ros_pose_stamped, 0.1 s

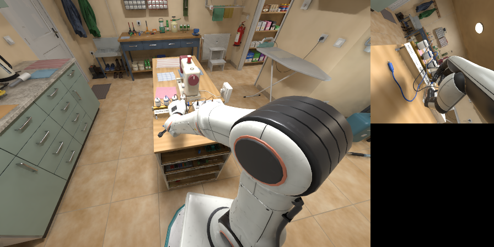R 607 287 119, 56 -25 -79, 77 52 37, 12, tips 25 43 155, 25 91 157, 9 61 105, -14 57 94, -30 56 84. Camera 19 170 686, 67 10 -74, 16 -99 0
pose: {position: {x: 0.6068, y: 0.2874, z: 0.1188}, orientation: {x: 0.490, y: 0.810, z: 0.038, w: 0.320}}
gripper: {position: 0.0120}
thumb: {thumb_x: 0.0248, thumb_y: 0.0428, thumb_z: 0.1548}
index: {index_x: 0.0247, index_y: 0.0909, index_z: 0.1565}
middle: {middle_x: 0.0087, middle_y: 0.0612, middle_z: 0.1053}
ring: {ring_x: -0.0139, ring_y: 0.0571, ring_z: 0.0936}
little: {little_x: -0.0299, little_y: 0.0558, little_z: 0.0844}

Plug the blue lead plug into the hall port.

pose: {position: {x: 0.5959, y: 0.3087, z: 0.1156}, orientation: {x: 0.526, y: 0.809, z: 0.046, w: 0.257}}
gripper: {position: 0.0117}
thumb: {thumb_x: 0.0253, thumb_y: 0.0431, thumb_z: 0.1547}
index: {index_x: 0.0249, index_y: 0.0907, index_z: 0.1565}
middle: {middle_x: 0.0084, middle_y: 0.0616, middle_z: 0.1051}
ring: {ring_x: -0.0139, ring_y: 0.0570, ring_z: 0.0935}
little: {little_x: -0.0296, little_y: 0.0558, little_z: 0.0845}
